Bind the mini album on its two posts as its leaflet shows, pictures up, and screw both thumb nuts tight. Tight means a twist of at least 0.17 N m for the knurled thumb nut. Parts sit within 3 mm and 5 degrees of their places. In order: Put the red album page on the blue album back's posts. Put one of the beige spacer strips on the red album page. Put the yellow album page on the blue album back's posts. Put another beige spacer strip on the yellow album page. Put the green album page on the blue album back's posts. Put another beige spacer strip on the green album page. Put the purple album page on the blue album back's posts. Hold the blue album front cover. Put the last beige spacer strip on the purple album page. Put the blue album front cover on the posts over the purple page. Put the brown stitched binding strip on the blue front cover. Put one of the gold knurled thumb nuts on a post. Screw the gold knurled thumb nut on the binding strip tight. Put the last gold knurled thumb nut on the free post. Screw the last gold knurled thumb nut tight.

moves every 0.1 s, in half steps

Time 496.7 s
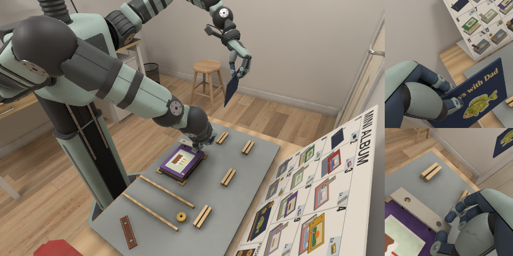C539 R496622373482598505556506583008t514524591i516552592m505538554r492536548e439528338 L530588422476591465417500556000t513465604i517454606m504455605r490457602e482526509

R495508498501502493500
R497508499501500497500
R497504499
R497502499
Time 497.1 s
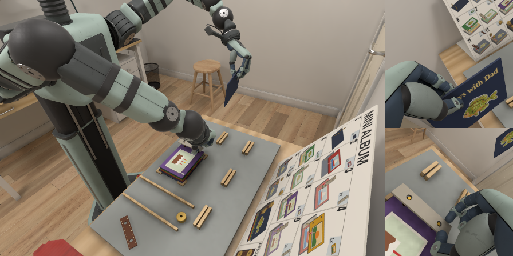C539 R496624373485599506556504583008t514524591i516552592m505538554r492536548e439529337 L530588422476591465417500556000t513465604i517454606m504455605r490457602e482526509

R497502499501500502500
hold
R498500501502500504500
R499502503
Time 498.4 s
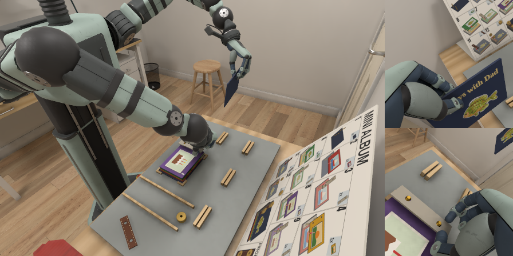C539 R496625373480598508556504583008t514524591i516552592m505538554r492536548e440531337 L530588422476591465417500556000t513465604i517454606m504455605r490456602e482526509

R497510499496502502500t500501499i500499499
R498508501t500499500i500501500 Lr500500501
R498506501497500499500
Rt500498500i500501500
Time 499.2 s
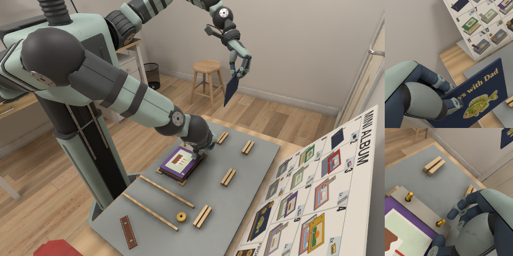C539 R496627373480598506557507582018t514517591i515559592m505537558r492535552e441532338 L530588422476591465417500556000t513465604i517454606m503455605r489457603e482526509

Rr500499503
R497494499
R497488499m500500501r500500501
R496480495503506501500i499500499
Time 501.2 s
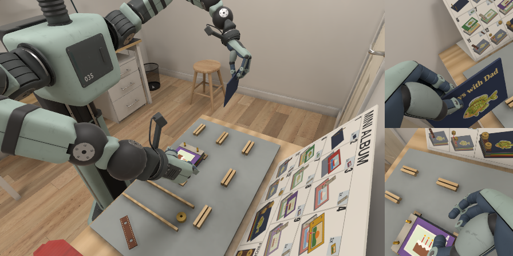C539 R485605346499548588572562467018t514518590i514560591m505537562r492534555e404529309 L530588422476591465417500556000t513465604i517454606m503455605r489457603e482526509

R484478459541532560500
R483478461542526562500 Lt500484493i500513494m501503499
R483478466542522562500
R482480469539520557500
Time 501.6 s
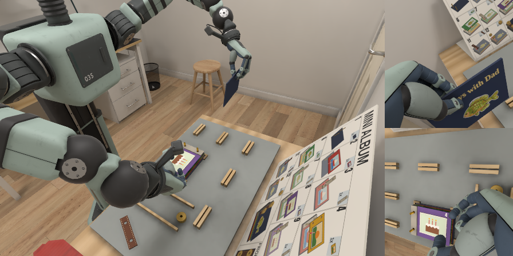C539 R482599338504519598531593480018t514518590i514560591m505537562r492534555e406532309 L530588422476591465417500556000t513466604i518455605m504455605r489456603e482526509

R484482472533516549500
R488488479525510537500
R492492488519508524500
R495496494511504513500 Li498512495r501504498
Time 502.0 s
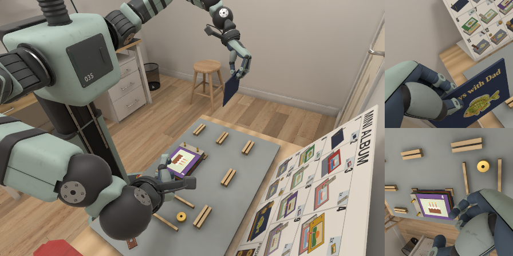C539 R480596334510501599502600498018t514518590i514560591m505537562r492534555e409536309 L530588422476591465417500556000t512466604i519455605m504455605r489456603e482526509

R496498497504502505500
hold
Lr500502499
hold
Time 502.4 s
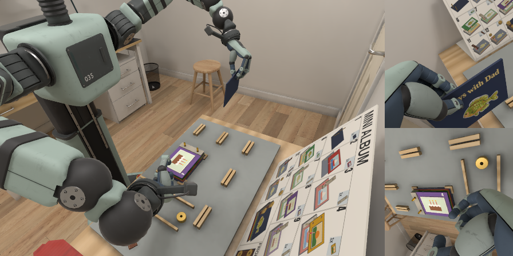C539 R480596333511500599500600500018t514518590i514560591m505537562r492534555e410537309 L530588422476591465417500556000t512466604i518455606m504455605r490457602e482526509

hold
hold
R497498504
hold
hold
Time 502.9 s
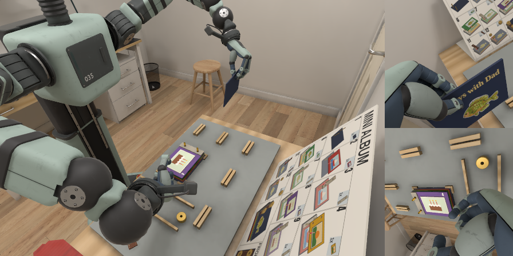C539 R480596333511500599500600500018t514518590i514560591m505537562r492534555e409537309 L530588422476591465417500556000t512466604i518455606m504455605r489457603e482526509

hold
Rt500500501i500502502m500500501
R498500501t500495508i500508510m499501512r500499505
Rt500485513i501518513m498511529r499502524
Rt500476511i502523509m498537539r498526544
Rt499479505i504519503m499545529r498550540
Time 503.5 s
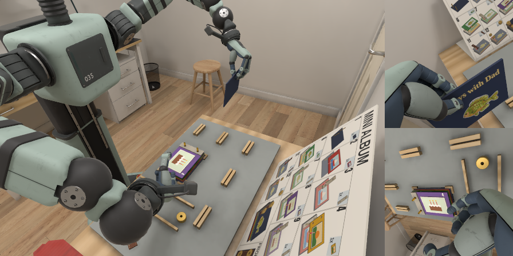C539 R480596333511500599500600500048t514503603i514579604m504548593r491536582e410537309 L530588422476591465417500556000t512466604i518455606m504455605r489457603e482526509

Rm500540513r499548521
Rt499494499m500522502r499532503
Rr500515498
hold
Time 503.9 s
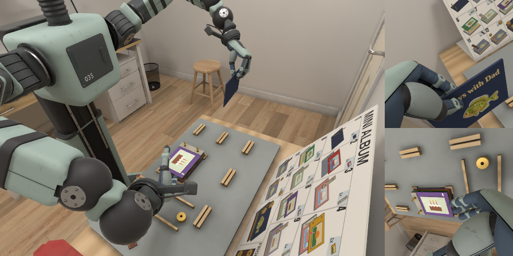C539 R480596333511500599500600500080t513490603i517589604m503588606r489587603e410537309 L530588422476591465417500556000t512466604i518455606m504455605r489457603e482526509

hold
Rt500505501i500496501r500499500 L494498496503500505500
R497498504t500510501i500493501m500496499r500495500 L488500490505498511500
R498498505t500512501i500490501m500493500r500492500 L482500478507494519500
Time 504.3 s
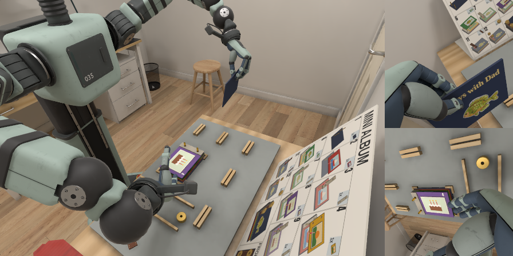C539 R480596334511500599500600500079t513495604i517585605m503588605r489588602e410537309 L529588421473590467417496555000t512466604i518455606m504455605r489457603e482525507

R498498505t499512500i500490500m500490500r500490500 L476502469509492527500
R499498507t499511500i500490500m500489500r500490500 L470504457512492534500t501483493r501503499
R500498509t500511500i500490500m500489500r500489500 L465506448514490542500
R500498509t500511500i500490500m500489500r500489500 L463506443516488546500
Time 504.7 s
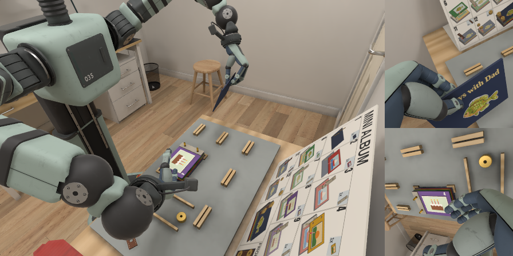C539 R480596335511500599500600500052t512509604i517572605m503575605r490575602e409537309 L523589412454584472418471549000t513466604i518455606m504455605r490457603e486520495

R499500507t500507500i500489500m500489500r500489500 L461508443517488548500
R497500508t500504500i500495500m500489500 L461508443516488546500
R497498508t500503500i500495500m500495500r500495500 L460510446516488546500
R498498510t500499500i500499500m501500500r500496500 L457510445516488546500
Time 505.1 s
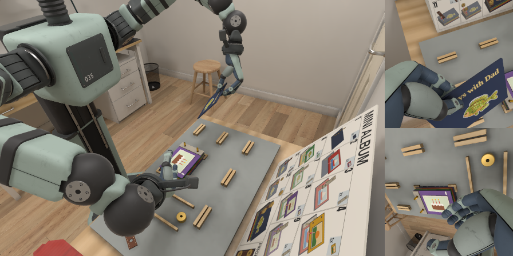C539 R480596336511500599500600500034t513516604i517563605m503562605r490564602e409537308 L514590400430567476429439536000t513466604i518455606m504455605r490457603e490521477

R499498512t500505499i500496499m500500499 L459512444516490546500
R499498512t500500501i500499500m500498500r500499500 L461514448516488546500
R500498509t500501500i500499500m500499500r500499500 L462516450516488546500
R500498509t501507499i500496500m500497500 L461514452516488546500
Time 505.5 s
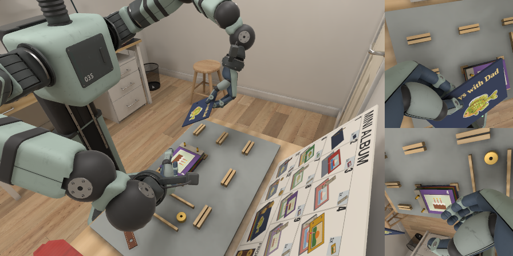C539 R481596338511500599500600500031t512517605i517560605m503562605r490561602e409537308 L505593389413544476452415521000t513466604i518455606m504455605r490457603e493527460

R498498510t500501500i501500500m500500501 L460510451516488546500
R498498510t500499500i500501500m500499500 L458508451516488546500
R498498510 L456508452515490544500
R499500512 L461508457512490539500
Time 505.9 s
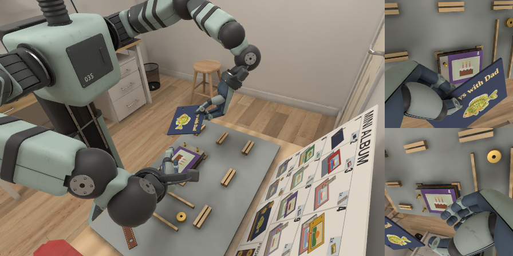C539 R481596339511500599500600500029t513519604i517560605m503561605r490561602e409537308 L496594378405516472481402507000t513466604i518455606m504455605r490457603e492536446

R498500510 L469506464511492532500t502484493
R500498509 L478504477507494523500
L483504488504496513500
R498498505 L489502496502498508500
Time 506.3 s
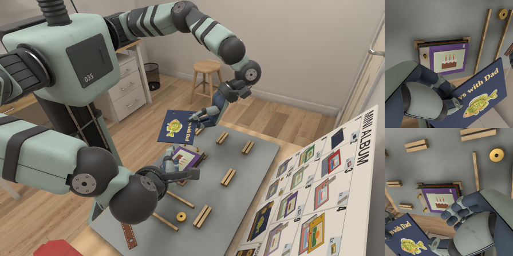C539 R481596340511500599500600500030t513518604i517560605m503561605r490561602e409537308 L492595371405501468499400500000t513466604i518455606m504455605r490457603e490543439

L496500502
hold
L497498504
R497498504t500501500i500499500m500499500r500498500
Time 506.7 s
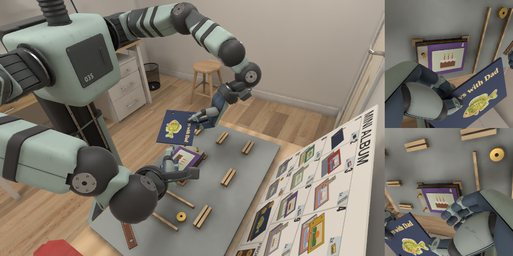C539 R481596341511500599500600500030t513518604i517560605m503561605r490561602e409537308 L491595371405500468500400500000t513466604i518455606m504455605r490457603e490544438

R498498510503500505500t500504500i500496500m500495500r500495500
R499500521507502510500r500495500
R500500536512502514500t500504500i500496500m500496500
R499500547513504518500i500499500m500499500
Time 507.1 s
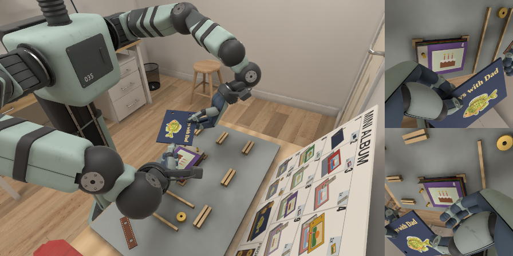C539 R481596345512494599493600507021t513522604i517556605m503556605r490556602e410539308 L491595371405500468500400500000t513466604i518455606m504455605r490457603e490544438

R502498550512502514500t500506498i500497499m500499499
R502498546506502508500t500501500i500499500m500499500
R503498534t500501500i500499500
R502498521501500502500t500504500i500497500m500498500
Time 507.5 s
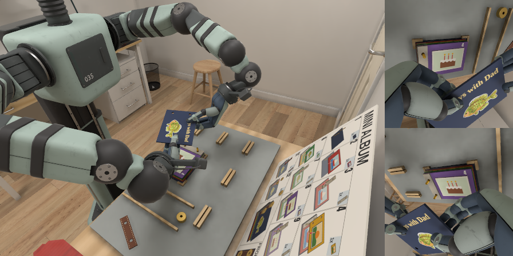C539 R482596353514491599487599511017t513525604i517554605m503555605r490555602e411541308 L491595371405500468500400500000t513466604i518455606m504455605r490457603e490544438

R499498512t500499500i500500501m500500501
Ri500501500
Rt500497501m500501500
R499498503t500500501i500497500m500497500r500498500
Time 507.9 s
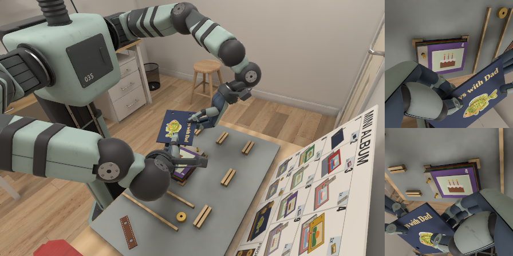C539 R482596354514491599486598511018t513524604i517554605m503555605r490555602e411541308 L491595371405500468500400500000t513466604i518455606m504455605r490457603e490544438

Rt500504500i500496500m500494499r500495500
Rt500505500i500496500r500495500
Rt500505500i500495500m500495500r500495500
Rt500504500i500496500m500496500r500495500
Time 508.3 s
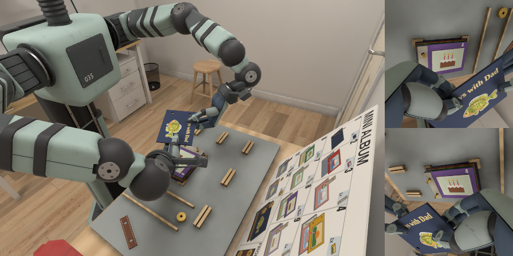C539 R482596354514491599487598511007t513529605i517549605m503548605r490549602e411541308 L491595371405500468500400500000t513466604i518455606m504455605r490457603e490544438

Rt500504500i500495500m500495500r500495500
Rt500505500i500495500m500495500r500495500
Ri500495500m500495500r500495500
Rt500502499i500499499m500500499r500494500
